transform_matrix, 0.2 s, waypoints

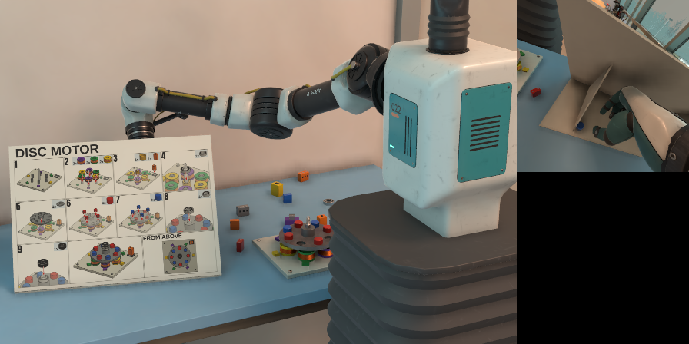R 370 -531 112, -14 10 -99, 33 94 5, 15, tips 15 26 125, 15 68 126, 6 43 74, -10 40 66, -21 39 60. Base. Camera 748 1058 781, -34 -87 -35, -93 37 -1
matrix: -0.933 0.334 -0.137 0.370 0.322 0.941 0.102 -0.531 0.163 0.051 -0.985 0.112; gripper: 0.015; thumb: 0.015 0.026 0.125; index: 0.015 0.068 0.126; middle: 0.006 0.043 0.074; ring: -0.010 0.040 0.066; little: -0.021 0.039 0.060
base: 0.000 0.000 0.000

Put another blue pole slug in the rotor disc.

matrix: -0.940 0.310 -0.143 0.359 0.297 0.949 0.105 -0.525 0.168 0.056 -0.984 0.088; middle: 0.006 0.044 0.074
base: 0.000 0.000 0.001
